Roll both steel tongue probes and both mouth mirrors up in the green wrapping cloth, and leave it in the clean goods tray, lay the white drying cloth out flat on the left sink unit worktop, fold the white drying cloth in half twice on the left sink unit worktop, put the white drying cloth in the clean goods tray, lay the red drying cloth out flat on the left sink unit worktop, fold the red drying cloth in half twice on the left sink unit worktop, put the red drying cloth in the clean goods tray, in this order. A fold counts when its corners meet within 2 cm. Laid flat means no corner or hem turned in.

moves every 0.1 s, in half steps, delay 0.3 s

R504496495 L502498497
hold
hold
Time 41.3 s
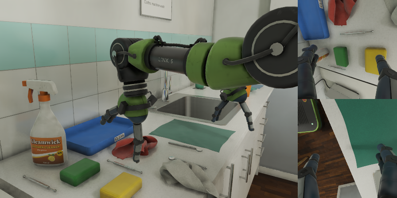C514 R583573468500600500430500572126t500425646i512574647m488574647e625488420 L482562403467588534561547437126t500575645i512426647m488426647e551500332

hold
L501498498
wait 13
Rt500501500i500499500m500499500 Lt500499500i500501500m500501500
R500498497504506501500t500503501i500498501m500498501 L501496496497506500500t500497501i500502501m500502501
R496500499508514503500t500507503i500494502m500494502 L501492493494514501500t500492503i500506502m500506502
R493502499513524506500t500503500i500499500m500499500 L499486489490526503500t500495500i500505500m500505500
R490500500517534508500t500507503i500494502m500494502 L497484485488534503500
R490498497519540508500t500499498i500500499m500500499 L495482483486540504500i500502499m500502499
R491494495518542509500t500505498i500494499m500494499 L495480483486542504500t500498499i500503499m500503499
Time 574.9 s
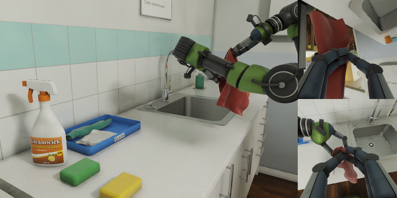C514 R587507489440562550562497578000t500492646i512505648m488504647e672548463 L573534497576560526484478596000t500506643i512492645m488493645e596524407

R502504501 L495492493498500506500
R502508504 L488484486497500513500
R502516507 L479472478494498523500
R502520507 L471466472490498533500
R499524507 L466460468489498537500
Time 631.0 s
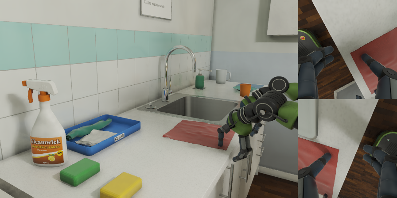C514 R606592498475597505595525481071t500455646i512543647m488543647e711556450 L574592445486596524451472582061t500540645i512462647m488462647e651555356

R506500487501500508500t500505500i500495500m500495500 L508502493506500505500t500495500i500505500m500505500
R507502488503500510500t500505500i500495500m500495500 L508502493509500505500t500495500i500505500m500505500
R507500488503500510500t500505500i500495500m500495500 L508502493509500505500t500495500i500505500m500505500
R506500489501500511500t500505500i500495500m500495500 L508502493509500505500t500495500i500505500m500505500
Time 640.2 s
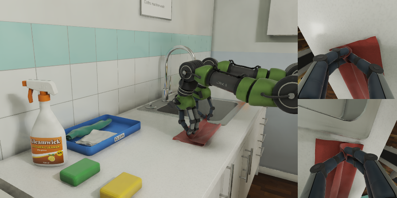C514 R569583512532594492592467480000t500489645i512501646m488502646e647528478 L541583466518594472450533580000t500507644i512495645m488495646e601529406

hold
L501498498m500502499
hold
hold
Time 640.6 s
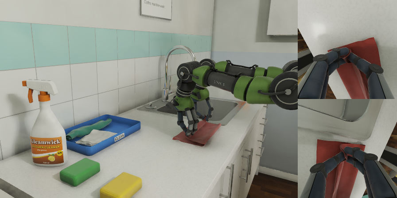C514 R569583512533594492592466480000t500489645i512501646m488502646e646527479 L541583467518594471450534580000t500507644i512494646m488494646e601528407

R500498500 L500500500
R496500502500500503500 L495500503502500501500
R492504507502500504500 L489502507503500502500
R488506509501500506500 L484506510503500502500
R487508510501500506500 L483508512505500504500
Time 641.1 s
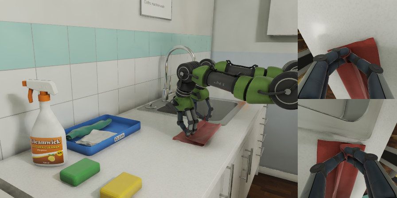C514 R568583513533594492592466480000t500489645i512501646m488502646e646527479 L540583467518594472450534580000t500507644i512494646m488494646e601528407

R487510510501500506500 L483508512505500504500
R488512509502500507500 L484510510506500505500
R492512507502500507500 L487512507
R493510505 L489512504506500502500
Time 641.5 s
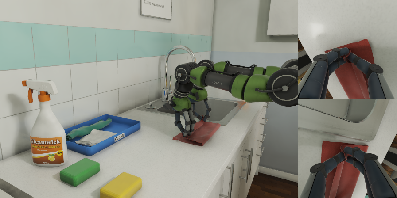C514 R566585514530595493593469480000t500489645i512501646m488502646e645525480 L537585469516595474450531581000t500507644i512494646m488494646e599526408

R498508503502500504500 L493508502506500502500
R499504502 L496504502
hold
hold
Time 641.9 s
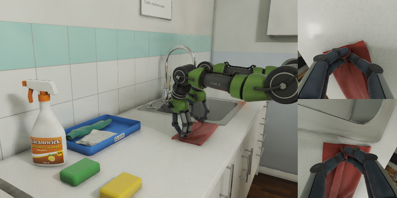C514 R564587516527596494594472479000t500489645i512501646m488502646e645525480 L535587470515596476449528581000t500507644i512494646m488494646e598525408

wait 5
R497500500501500508500i500493497m500495498 L500500500506500505500
R494502501502500517500t500505498i500498498m500499499 L498502503513500510500t500501500i500499500m500499500
R492502504506500525500t500497500i500509500m500509501 L495502506522500515500t500507501i500493501m500493501
R489500504506500531500t500499501i500509500m500509501 L492500507525500517500t500506501
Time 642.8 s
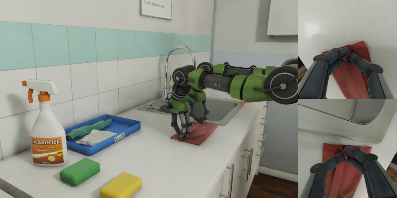C514 R564587516527596494594473479000t500489645i512501646m488502646e645526480 L535587471515596477449527582000t500507644i512494646m488494646e598525408

R485498506507500533500t500489501i500518500m500518501 L487498510528500517500t500513501i500486501m500486501
R483496509507500533500t500496501i500508501m500508501 L483496512528500517500t500504500i500495500m500495500
R477496513506500531500t500490500i500512500m500512500 L480496515526500515500t500510500i500490500m500489500
R475496516506500528500t500497500i500504500m500503500 L478496515523500516500t500503500i500497500m500497500
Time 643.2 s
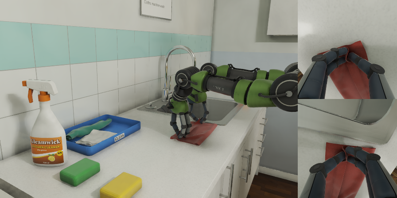C514 R562588517513599497597486479003t500488645i512508646m488508646e651532478 L533588472507599489448513584007t500513645i512489646m488489647e602531403

R475496516504500524500t500489500i500511500m500511500 L475494516522500515500t500511500i500489500m500489500
R475494519504502521500t500497500i500503500m500503500 L473494515518500512500t500503500i500496500m500497500
R476494517505500517500t500491500i500510500m500510500 L473494515515498510500t500509500i500491500m500491500
R480494515504500514500 L477494513511500509500
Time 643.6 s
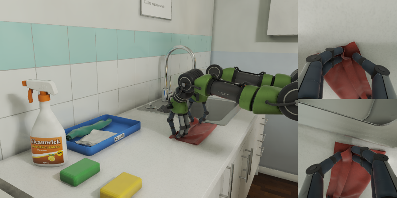C514 R557587519497600500598503479023t500479646i512519646m488519647e655535477 L530587475499600503447497585024t500521645i512480647m488480647e604534400

R485496509503500510500i500506500 L485496509508500506500
hold
R499498502
hold
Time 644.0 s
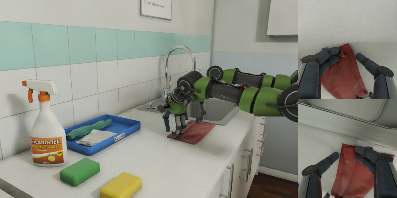C514 R553587522488599503597513479041t500471646i512528646m488528647e655535478 L525587478493599511447487584041t500530645i512472647m488472647e603534399

hold
hold
hold
L499494502
L496492505
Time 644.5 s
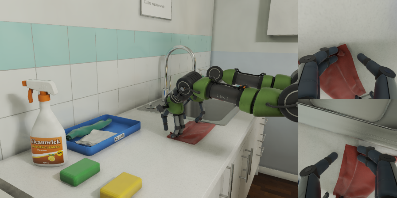C514 R553587523486599503597514478043t500469646i512530646m488530647e655535478 L524587478492599512448486584044t500531645i512470647m488470647e603534399

L490492510
L487494510
L484498508
L480498502
L479500494
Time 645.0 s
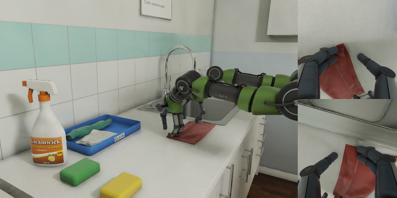C514 R553587523486599503597514478043t500469646i512530646m488530647e655535478 L523586480492599512448486584044t500531645i512470647m488470647e602533401

L480500489
L478498485
L480498484
L481498482
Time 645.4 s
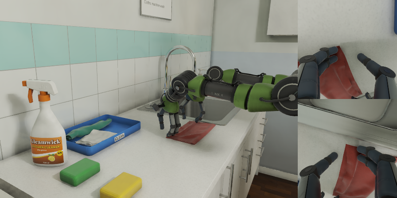C514 R552587523486599503597514478043t500469646i512530646m488530647e655535478 L519586480492599512448486584044t500531645i512470647m488470647e599530402

L484498482
L486492482
L489484481
L496472482
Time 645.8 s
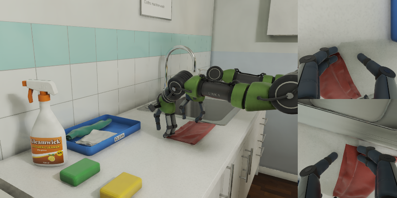C514 R553587523486599503597514478043t500469646i512530646m488530647e655535478 L516586477492599512448486584044t500531645i512470647m488470647e597529401

L505468484
L508474486
hold
hold
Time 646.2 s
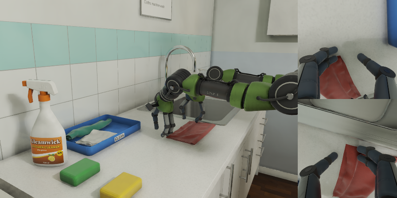C514 R552587523486599503597514478043t500469646i512530646m488530647e655535478 L514583475492599512448486584044t500531645i512470647m488470647e597530399

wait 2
R501492498 L504494501502502501500
R502486497500498500500 L506490502506506502500
R504478495500496500500 L509486505509512505500
R505474491500492500500t500504500i500496500m500495500 L512482504513516506500
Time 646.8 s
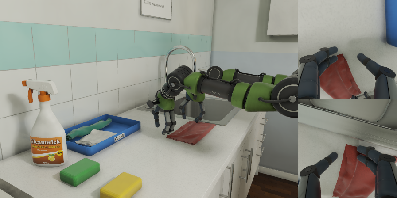C514 R552587523486599503597514478043t500469646i512530646m488530647e655535478 L515581474492599512448486584044t500531645i512470647m488470647e597531399

R508474471500488503500t500503499i500498499m500498499 L513482506513518506500
R514478447501484506500t500507498i500495499m500495499 L515480507515518507500
R519484431501480506500t500505500i500495500m500495500 L515478507515518507500
R520488426501480506500t500508501i500492501m500492501 L515480507514518508500
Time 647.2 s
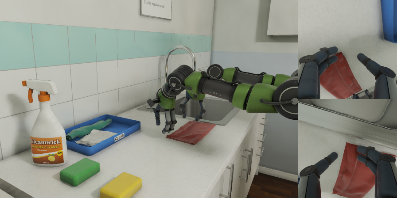C514 R553584522486599503597514481041t500471646i512528646m488528647e656535478 L516579475491598518454480586044t500531645i512470647m488470647e599533397

R516498434500484503500t500509501i500490501m500489501 L515484507511516511500
R510508442499488502500t500502500i500499500m500498500 L515492510509512515500
R507516449500490500500t500506498i500495499m500494498 L516500512508508519500
R505520455500492500500t500505500i500495500m500494500 L516504512505506522500
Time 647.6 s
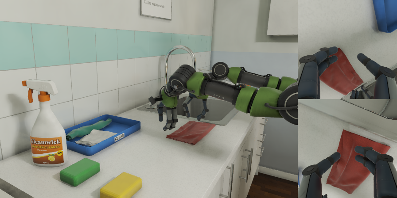C514 R555581511483598502598517491027t500478646i512522647m488522647e661540473 L518576476489596526464472589044t500531645i512470647m488470647e601535394

R503520464500494500500t500504500i500496500m500495500 L516504512504504524500
R503518477t500503501i500496501m500496501 L517506511504504524500
R503520487t500504500i500495500m500496500 L517506511504504524500
R502518491500498500500i500495500 L517508511504504524500
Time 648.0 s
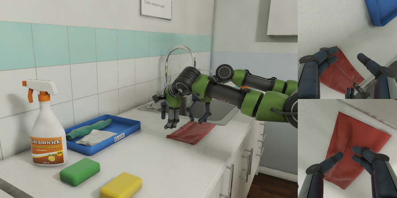C514 R556584503483598501598517497014t500485645i512516646m488515646e663542470 L520576478481593531471465589044t500531645i512470647m488470647e605539392

R502516494t500503499i500497499m500497499 L515506510504502521500
R501512496t500504499i500497499m500496499 L512504507502502517500
R498506499498500496500t500502499i500499499m500498499
R494502501499500492500t500497500i500503500m500503500 L506500502501500506500
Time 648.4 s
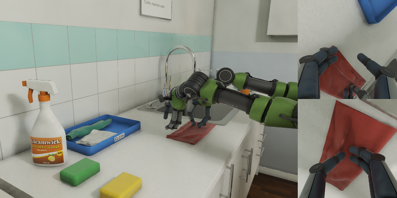C514 R556587501483598501598517498006t500488645i512512647m488511647e663542469 L522577480469589534478459589044t500531645i512470647m488470647e610542391

R490500500500500487500t500492501i500507501m500508501
R488500499501500483500t500493501i500505501m500506501
R486500499501500483500t500490501i500511501m500512501
R486502499500500484500t500496501i500507501m500508501 L501498498
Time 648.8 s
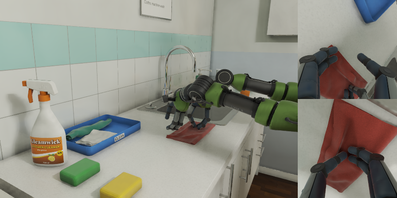C514 R555588501485599500599515498004t500489644i512511646m488510646e661541470 L523578481465587534481457588044t500531645i512470647m488470647e612543390

R487502500500500487500t500490500i500515500m500516500
R488502499t500497500i500509500m500510500
R490502500499500494500t500490500i500517500m500518500
R491502498t500496500i500510500m500511500
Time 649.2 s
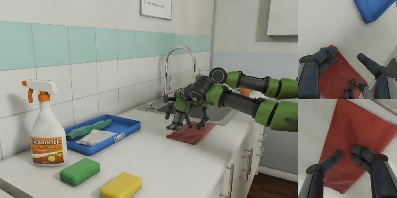C514 R553588501494600500600506498022t500480646i512519646m488519646e654536471 L523578481464587534481457588044t500531645i512470647m488470647e612543390

R491500498t500489500i500515500m500516500
R494500498t500491500i500511500
Rt500490500
hold
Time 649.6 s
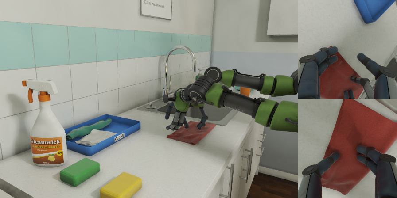C514 R551588501498600500600502498042t500473646i512532646m488532646e651533472 L523578481464587534481457588044t500531645i512470647m488470647e612543390

Rt500503499i500500501m500499500
Rt500510498i500494500m500494500
Rt500515498i500491500m500490500
Rt500511498
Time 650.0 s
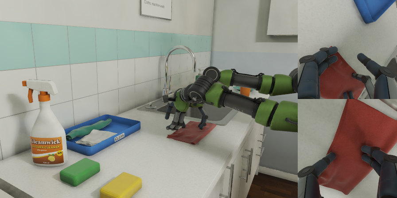C514 R550588501498600499600502498059t500464645i512539646m488541646e650533472 L523578481464587534481457588044t500531645i512470647m488470647e612543390

R500500500t500507499i500493500m500492500
Rt500503500i500495500
Rt500501501i500497500m500497500
Rt500500501
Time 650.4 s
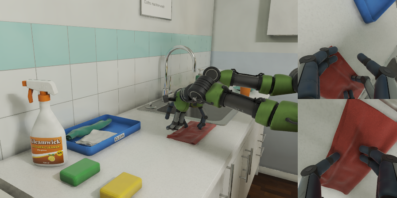C514 R550588501498600500600502498038t500477643i512532646m488533646e650533472 L523578481464587534481457588044t500531645i512470647m488470647e612543390

Rt500499501
hold
Rt500498501i500500501m500500501
R503498500
R503494500
R503488500
R503480500
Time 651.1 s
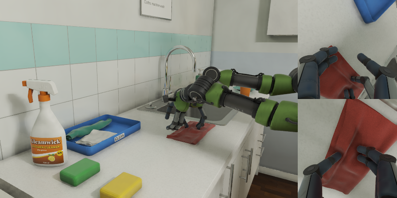C514 R550588501498600499600502498035t500477645i512530646m488530646e650533472 L523578481464587534481457588044t500531645i512470647m488470647e612543390

R508472503497500508500t500496501i500498500m500497500
R518470509490502515500t500489501i500503500m500503500
R529468515483504525500t500490500m500503500
R537468521480504532500
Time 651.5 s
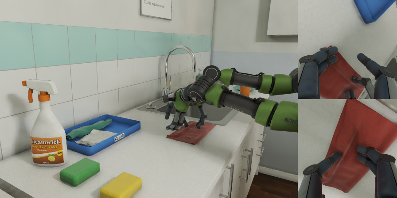C514 R550586501497600499600503498036t500476645i512529647m488529647e651533472 L523578481464587534481457588044t500531645i512470647m488470647e612543390

R538470523477504535500
R539474525477504535500
R536482526476506534500
R531492525475506531500
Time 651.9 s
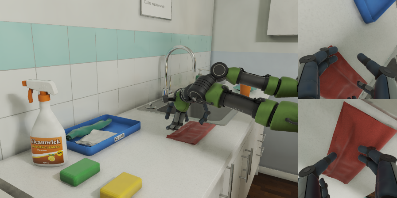C514 R554581504481598490598518495048t500467645i512532647m488532647e661540473 L523578481464587534481457588044t500531645i512470647m488470647e612543390

R527498521477506525500
R522502517481506521500
R514500511489504514500
R511500506494502508500
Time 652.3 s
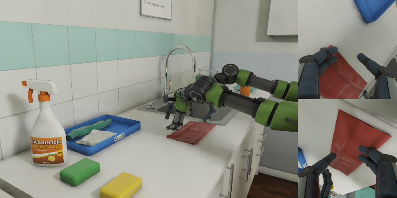C514 R559579507464591478593534489049t500466645i512532647m488532647e670545474 L523578481464587534481457588044t500531645i512470647m488470647e612543390

R504498501
hold
hold
R501502498 L503504500
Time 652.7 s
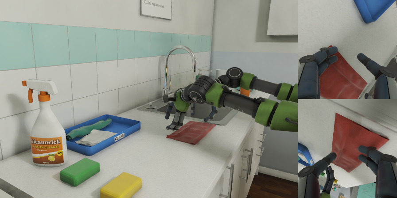C514 R561579509458587474591539485049t500466645i512532647m488532647e673546474 L523578481464587534481457588044t500531645i512470647m488470647e612543390

R501508498 L503510500
R501514498 L503518502
R501518498 L503522502
R501518498 L503524502
R501518498 L504522501
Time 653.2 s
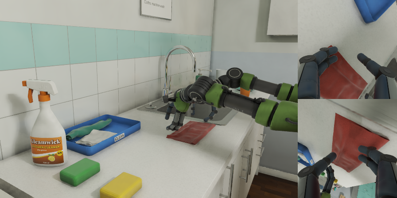C514 R560580509458587474591540485049t500466645i512532647m488532647e673546474 L523579481464587534481457588044t500531645i512470647m488470647e612543390

R501514498 L504518501
R501512498 L503514500
L503512500
R502506497
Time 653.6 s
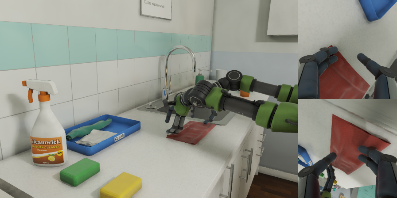C514 R560583509458587474591539485049t500466645i512532647m488532647e673546474 L524583482464587534481457588044t500531645i512470647m488470647e612543390

L501504498
hold
R506500492500498500500 L496500505
R510500487 L493500512500502500500m500499500
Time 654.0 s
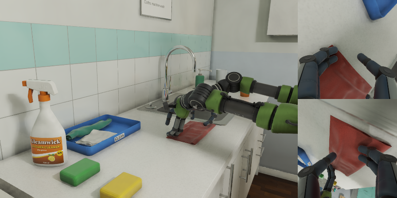C514 R560585509458587474591540485049t500466645i512532647m488532647e673546474 L524585482464587534481457588044t500531645i512470647m488471647e612543390

R515500481i500502500 L489500517
R516500477500498500500 L487498520500504500500m500498500
R516500470 L485498519
R516498464500496500500i500503501 L485498522500504500500
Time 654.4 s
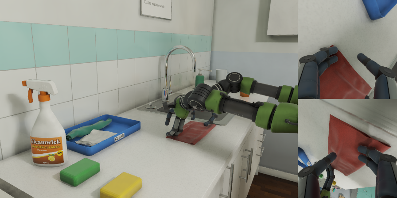C514 R561585508458587474591539486048t500466645i512531646m488532647e674547473 L523585483465587534482457589043t500531645i512470647m488471646e611542392

R517498460i500503501 L485498522500504500500
R516500457500496500500i500503501 L489498524m500498501
R515500456500496500500i500503501 L492498527502504501500
R516500454499496502500 L495498529502506501500
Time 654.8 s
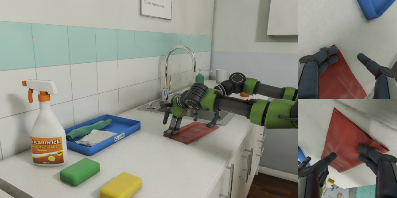C514 R564585503459587473591539487048t500466645i512532646m488532647e677548470 L521585487466587535483458589044t500531645i512470647m488471646e607539395

R516500454499496502500 L499500530
R518500455500496500500i500503500 L504500534500506500500
R518500455500496500500 L510500536
R516500454500496500500 L513500536500506500500
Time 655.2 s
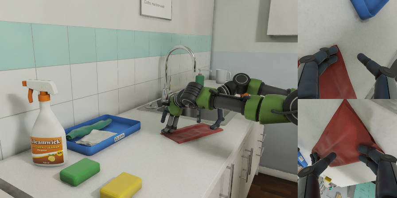C514 R566585496459587472591540489049t500466645i512532647m488532647e681550467 L519585491466587536486457589044t500531645i512470647m488470647e604535398

R516500454500496500500i500503501 L516500535
R513500454500496500500 L520500533500504500500
R513500454500496500500i500503501 L525500533502504501500
R510500455499496502500 L526500531502504501500m500497500
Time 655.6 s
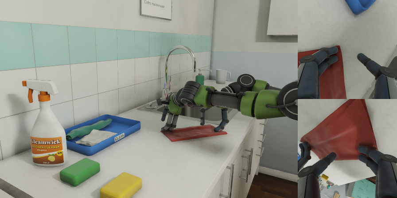C514 R568585489460587472591539491049t500466645i512532646m488532647e684552464 L520585497467587537488458590044t500531645i512470647m488470647e603532402

R509500456499496502500 L529500528500504500500
R508500458 L530500526500504500500
R505500461500496500500 L531500522500504500500
R504500462 L531498519500504500500
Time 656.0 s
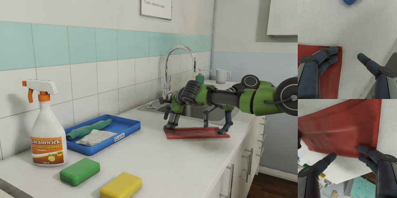C514 R570585482460587471592540493049t500466645i512532647m488532647e687553461 L523585503468587538490457590044t500531645i512470647m488470646e603531405

R504500465500496500500 L530498516500504500500m500498501
R504502470 L529500515
R502502478 L521500509
L512500504503502500500m500498501
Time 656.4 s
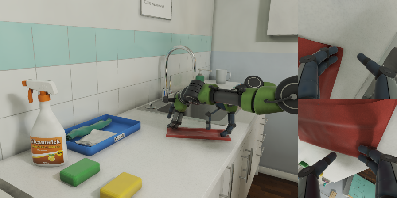C514 R571585475461587470592540495049t500466645i512532647m488532647e689553459 L528585506469587538492458590044t500531645i512470647m488470646e605531406

hold
hold
R501500498 L501500498500500500500
Ri500504500
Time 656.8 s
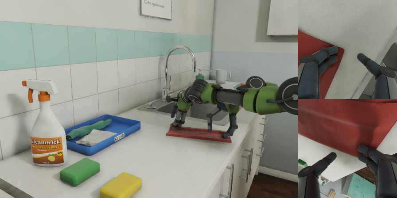C514 R571585472461587470592540496049t500466645i512532647m488532647e690553459 L531585508469587539494458590044t500531645i512470647m488470646e606532406

hold
hold
R501500493 L509500502
R501500486 L516500505500502500500
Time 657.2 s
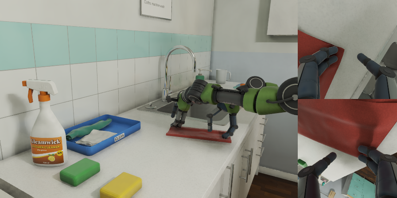C514 R571585472461587470592540496049t500466645i512533646m488532647e690554459 L531585508470587539494458590044t500531645i512470647m488470647e606532406

R501500476500498500500 L527500508
R502500471i500503501 L531500509502504501500
R502500468499496502500 L535500510
R499500469 L537500509
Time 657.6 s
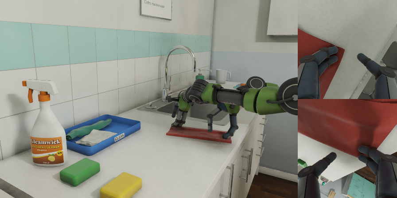C514 R571585471461587470592539496049t500466645i512533646m488532647e690554458 L533585509470587539494458590044t500531645i512470647m488470647e607532406

R500500472 L535500507500502500500m500497501
R500500474500498500500 L533498506
R501498480 L522492505500502500500
R501494488i500502501 L514486501
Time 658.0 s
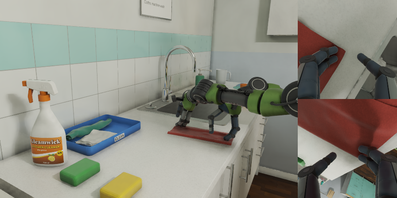C514 R571585466461587469592540497049t500466645i512533646m488532647e691554457 L538585511470587540496457590044t500531645i512470647m488471647e610534406

R501488496 L504474495500502500500
R500482497 L501462486500504500500m500499500
R501478498i500499500 L497452462498510499500m500502499
R504476498i500498499 L494448437496516499500
